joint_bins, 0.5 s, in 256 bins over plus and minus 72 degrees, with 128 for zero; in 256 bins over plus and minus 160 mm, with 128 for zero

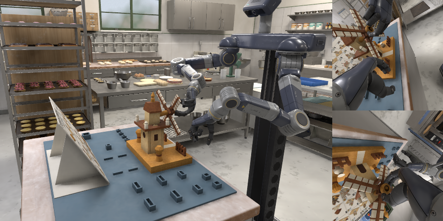R joints 34 77 -104 107 12 -42 -34, 558 -6 1117, 98 0 -18, -9 87 -49, 27, tips 15 26 124, 24 68 126, 6 68 125, -10 43 56, -22 42 51. L joints 44 48 -56 83 67 -83 -46, 523 169 1021, 0 0 -100, -42 91 0, 45, tips 15 -17 124, 24 -76 125, 6 -77 126, -10 -40 66, -21 -39 59. Torso joints 707. Base. Camera 1132 979 1448, -45 -85 -28, -88 47 1

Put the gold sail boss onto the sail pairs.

125 129 129 124 130 129 128 32 128 128 128 128 128 128 128 128 128 128 128 128 128 128 128 128 128 128 128 128 128 128 119 128 128 128 128 128 128 128 128 128 128 128 128 128 128 128 128 128 128 128
